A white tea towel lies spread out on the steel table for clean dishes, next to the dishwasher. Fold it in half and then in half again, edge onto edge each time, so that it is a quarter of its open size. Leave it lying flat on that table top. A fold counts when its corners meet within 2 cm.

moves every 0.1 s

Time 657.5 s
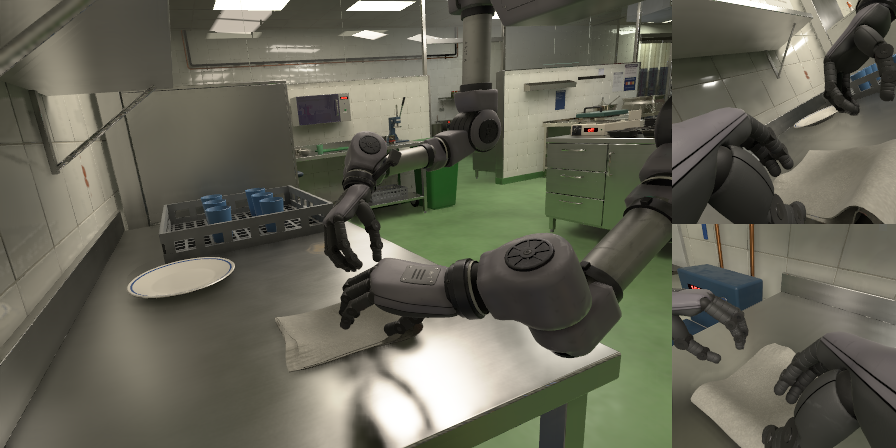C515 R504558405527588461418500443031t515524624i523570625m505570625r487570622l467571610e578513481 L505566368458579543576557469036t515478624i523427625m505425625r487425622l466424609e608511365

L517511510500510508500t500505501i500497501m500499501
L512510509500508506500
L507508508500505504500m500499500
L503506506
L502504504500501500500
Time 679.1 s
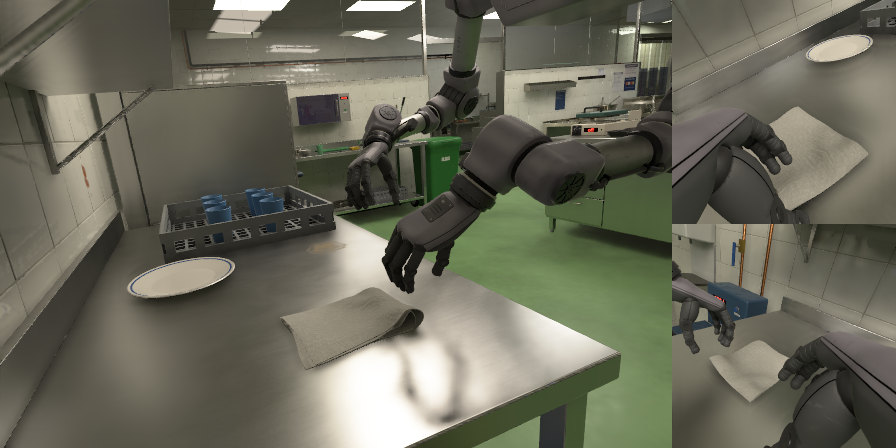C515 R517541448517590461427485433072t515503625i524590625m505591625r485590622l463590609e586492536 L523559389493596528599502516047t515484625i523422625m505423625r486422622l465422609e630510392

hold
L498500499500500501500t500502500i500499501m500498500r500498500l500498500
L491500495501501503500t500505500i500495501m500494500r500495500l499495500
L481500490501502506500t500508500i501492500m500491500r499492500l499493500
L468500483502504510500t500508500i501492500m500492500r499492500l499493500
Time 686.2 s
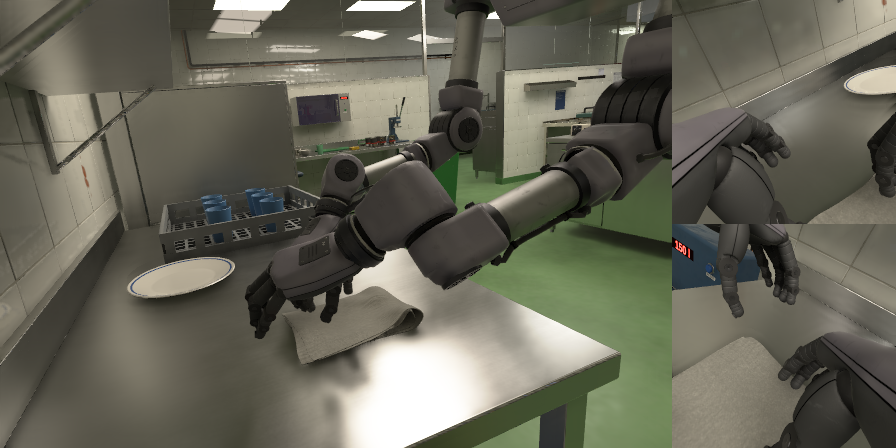C515 R487569399513597479422497437072t515503625i524590625m505591625r485591622l463590609e563511470 L479558366475592532597524508067t514495624i524412626m505412625r486412622l463412609e589507366

R511472509 L527482493
R519471516 L526485493
R522475520 L521489495
R520481518 L514492497
R512489512 L507496498
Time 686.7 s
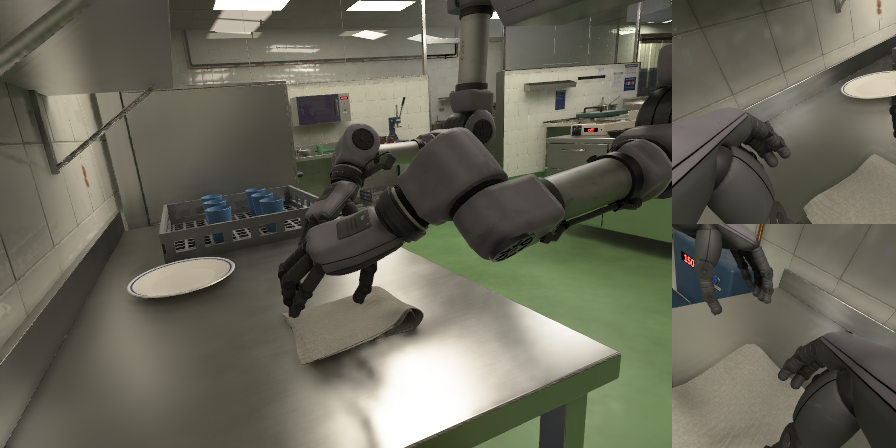C515 R495557408513597479422497437072t515503625i524590625m505591625r485591622l463590609e573513477 L489552364475591532597524507067t514495624i524412626m505412625r486412622l463412609e602511365

R504496505
hold
L499499500
R500500500
hold
R502499502t500495500i500504500m500504500r500504500l499504498 L503499500t501503501i500497500m500497500r500497500l499497499
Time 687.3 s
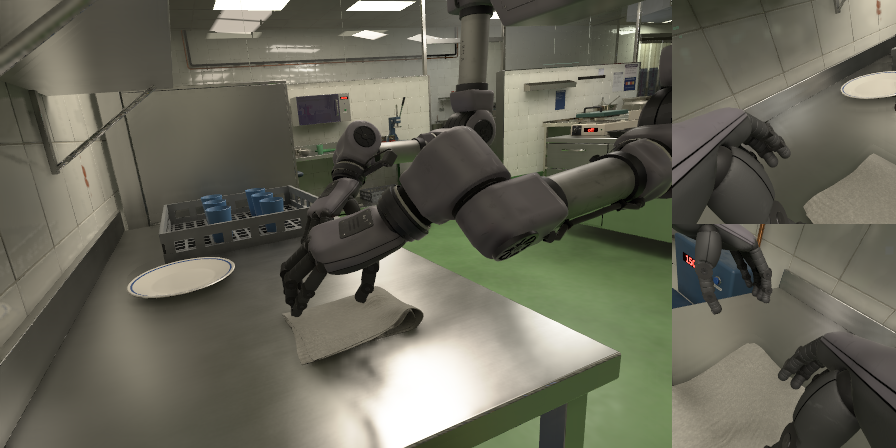C515 R496556408514597479422497437072t515503625i524590625m505591625r485591622l463590609e574513479 L490552364475591532597524507067t514495624i524412626m505412625r486412622l463412609e603511365

R505497506499500501500t500492500i501508500m500508500r499507500l498507497 L509498499t501506501i501493500m500493500r499493500l499495498
R510494512497500501500t500490500m500509500r499509500 L521496499501500501500t500509500i501491500m500490500r499490500l498493497
R515492519495499502500i501506500l499506497 L533494499t500510500i501491500m500490500r499490500l498492497
R520489526494499502500l499505498 L545492499502501501500i501494500l499496498
R524487531493499503500i500502500 L552490499502501501500l500498499
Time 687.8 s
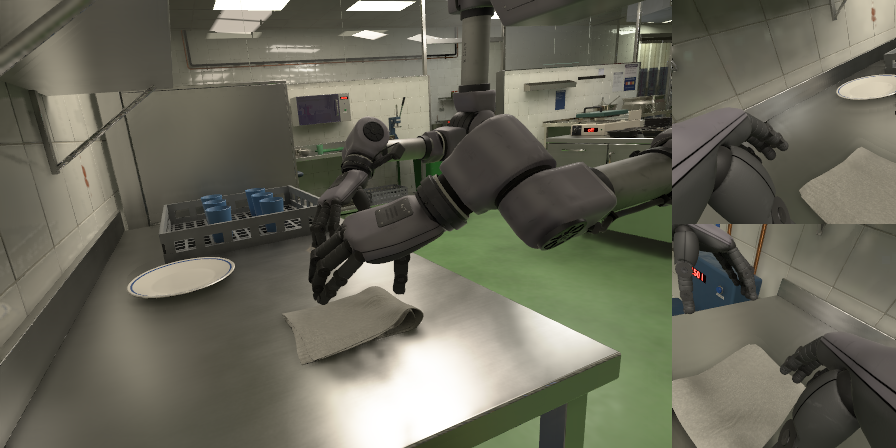C515 R501553416511596473423491437093t515492624i525600625m505600626r484601622l462595607e580512489 L503549364474591533597525508092t515507624i525400626m505400625r484400622l461402605e616512364

R526484534492499503500 L557489499502501502500l500499500
R528484536492499503500 L561488499502500502500l500500501
R528484536492500503500 L562488499503500502500l500500501
R528484535491500503500 L561488498l500499500
R525485532492499503500 L555489498502501501500l500499499
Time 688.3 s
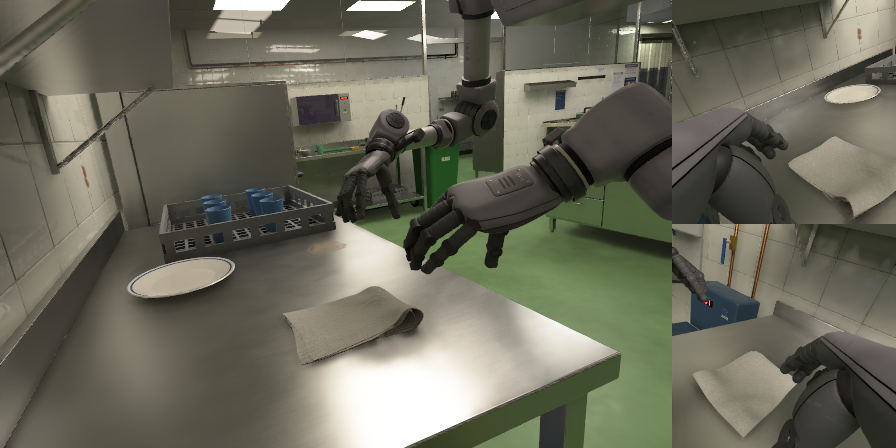C515 R514544434507591459425478438094t515492624i525601625m505601626r484601622l461598605e591503518 L533543364471589536596528508093t515508624i525399626m505399625r484399622l461402605e649505357

R522487530493499502500 L549490498502501501500
R517490523495500502500 L537493499
R512494516496500501500 L526495499501500501500
R507497509 L515497499
R503499504499500501500 L507499499
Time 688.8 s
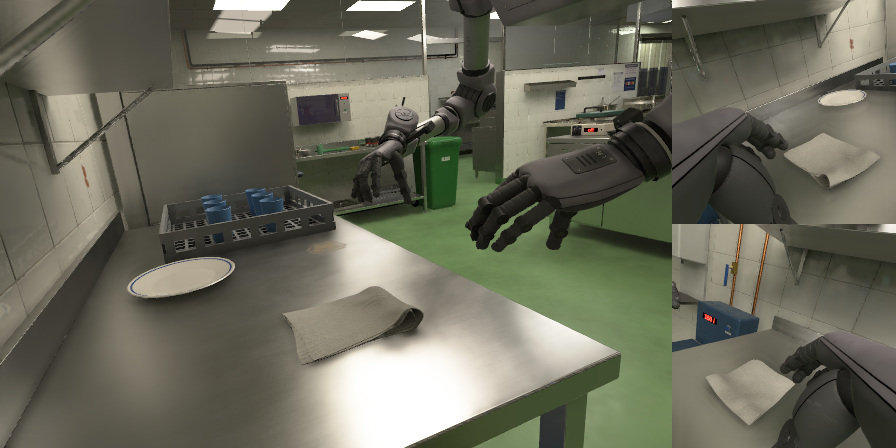C515 R521539444505587452426471440094t515492624i525601625m505601626r484601622l461598605e597492533 L550539365470587538595529508093t515508624i525399626m505399625r484399622l461402605e667493350

hold
R499500500500500500500
hold
hold
hold
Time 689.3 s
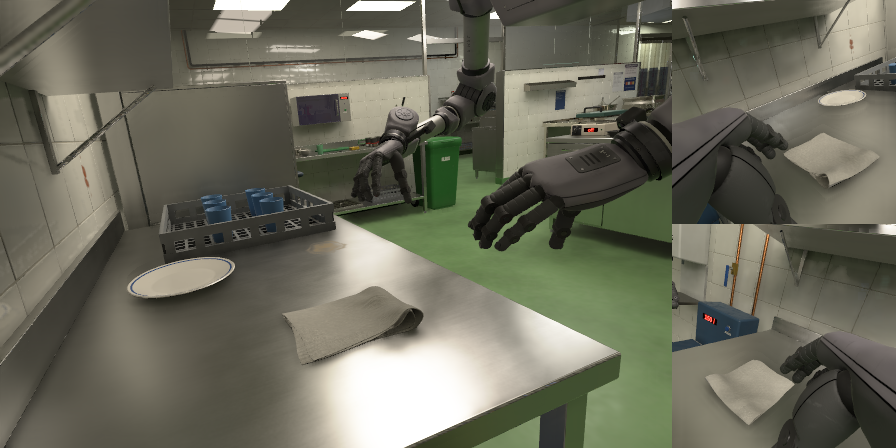C515 R522539445505587451426470440094t515492624i525601625m505601626r484601622l461598605e597491533 L551539365470587538595529508093t515508624i525399626m505399625r484399622l461402605e667493350

hold
hold
hold
hold
hold
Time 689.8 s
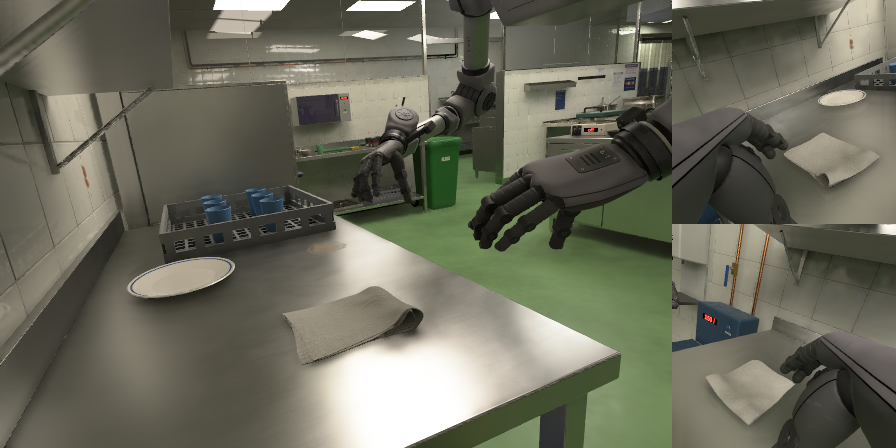C515 R522539445505587451426471440094t515492624i525601625m505601626r484601622l461598605e597492533 L551539365470587538595529508093t515508624i525399626m505399625r484399622l461402605e667493350

hold
hold
hold
hold
hold
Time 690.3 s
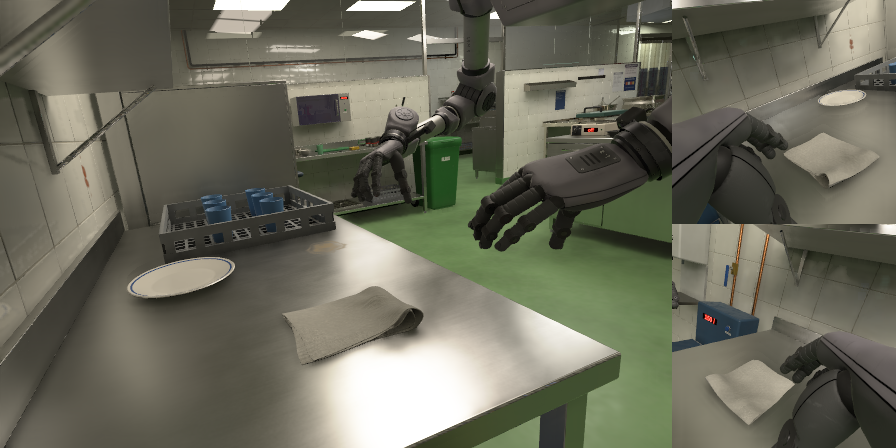C515 R522539445505587451426470440094t515492624i525601625m505601626r484601622l461598605e597492533 L551539365470587538595529508093t515508624i525399626m505399625r484399622l461402605e667493350

done
